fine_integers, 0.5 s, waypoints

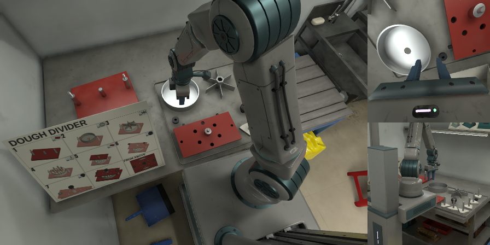R 452 139 114, 0 0 -100, -98 20 0, 36. Base. Camera 26 272 809, 41 -14 -90, -29 -96 2
45206,13891,11448,-19879,24285,30,3597,0,0,0

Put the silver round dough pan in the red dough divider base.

44916,13659,10723,-19638,24466,14,3597,-2,0,0
